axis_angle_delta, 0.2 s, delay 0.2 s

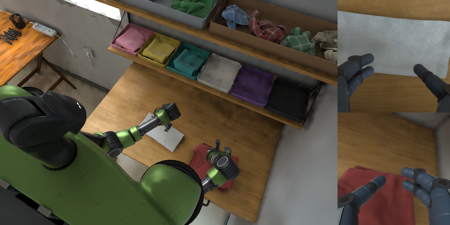R 477 -320 971, 70 -12 -71, 20 -91 35, 24, tips 0 -21 146, 12 20 146, -12 20 146. L 514 50 846, -1 0 -100, 14 99 -1, 64, tips 0 41 146, 12 -40 147, -12 -40 147. Base. Camera 2 -253 2017, 45 22 -86, 46 -89 1

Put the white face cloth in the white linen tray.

right position: 0.0 0.0 0.0; rotation: -0.20 -0.98 0.05 0.1; gripper: 2.5; thumb: 0.0 0.0 0.0; index: 0.0 0.1 0.0; middle: 0.0 0.0 0.0
left position: -0.5 -0.1 -3.9; rotation: 0.22 -0.98 0.00 0.4; gripper: 6.8; thumb: 0.0 0.2 0.0; index: 0.0 -0.2 0.0; middle: 0.0 -0.2 0.0
base: 0.0 0.0 0.0
